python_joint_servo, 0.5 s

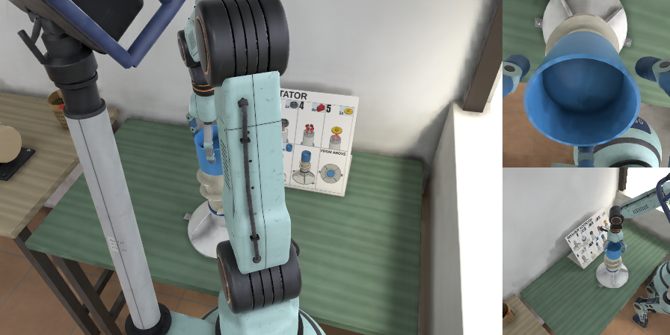R joints -35 1 116 -5 57 145, 313 210 324, 0 0 -100, -31 -95 0, 104, tips 0 -64 147, 50 28 147, -51 29 147. Torso joints 280. Base. Camera -386 -148 976, 67 26 -69, 30 -95 -7
arm.servo_j([-0.603, 0.020, 2.016, -0.094, 0.997, 2.533])
arm.gripper.move(0.104)
arm.move_thumb(0.000, -0.064, 0.147)
arm.move_index(0.050, 0.028, 0.147)
arm.move_middle(-0.051, 0.029, 0.147)
torso.move(0.280)
base.move(0.000, 0.000, 0.000)

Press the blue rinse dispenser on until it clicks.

arm.gripper.move(0.121)
arm.move_thumb(0.000, -0.069, 0.147)
arm.move_index(0.059, 0.034, 0.147)
arm.move_middle(-0.060, 0.034, 0.146)
